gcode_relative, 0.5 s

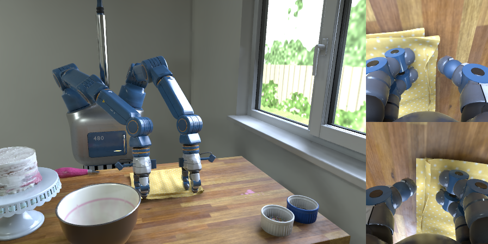R 632 119 34, 25 -1 -97, -97 0 -25, 25, tips 0 -25 116, 15 23 117, -15 23 117. L 639 295 33, 21 0 -98, 98 -1 21, 26, tips 0 25 116, 15 -24 117, -16 -24 118. Camera 1453 34 469, -94 26 -23, 26 96 1

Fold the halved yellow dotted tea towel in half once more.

T1 G91 G1 X13.5 Y-0.4 Z2.5 A0.4 B-3.7 C0.0 S25.9
T2 G91 G1 X14.9 Y-0.1 Z1.2 A0.0 B0.0 C0.0 S26.4
